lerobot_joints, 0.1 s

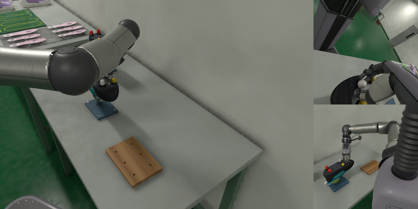R joints 146 85 29 102 130 84 89, 370 -305 184, 0 -1 -100, -20 98 -1, 25, tips 12 21 104, 20 58 105, 5 58 105, -8 34 51. Torso joints 778. Base. Camera -194 -743 619, 73 31 -61, 40 -92 2
{"j1.pos": 145.9, "j2.pos": 84.8, "j3.pos": 29.5, "j4.pos": 101.6, "j5.pos": 129.6, "j6.pos": 84.1, "j7.pos": 88.9, "grip.pos": 31, "thumb_x.pos": 12.1, "thumb_y.pos": 20.5, "thumb_z.pos": 104.5, "index_x.pos": 20.1, "index_y.pos": 57.6, "index_z.pos": 105.0, "middle_x.pos": 4.8, "middle_y.pos": 58.0, "middle_z.pos": 104.8, "ring_x.pos": -8.2, "ring_y.pos": 34.4, "ring_z.pos": 50.9, "t1.pos": 777.8, "forward.pos": 0.0, "left.pos": 0.0, "turn_left.pos": 0.0}

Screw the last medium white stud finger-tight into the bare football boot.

{"j1.pos": 135.0, "j2.pos": 67.6, "j3.pos": 31.3, "j4.pos": 95.0, "j5.pos": 135.8, "j6.pos": 93.6, "j7.pos": 55.7, "grip.pos": 31, "thumb_x.pos": 12.2, "thumb_y.pos": 19.9, "thumb_z.pos": 104.5, "index_x.pos": 20.0, "index_y.pos": 57.5, "index_z.pos": 105.0, "middle_x.pos": 4.8, "middle_y.pos": 58.4, "middle_z.pos": 104.8, "ring_x.pos": -8.2, "ring_y.pos": 33.8, "ring_z.pos": 54.4, "t1.pos": 777.9, "forward.pos": 0.0, "left.pos": 0.0, "turn_left.pos": 0.0}
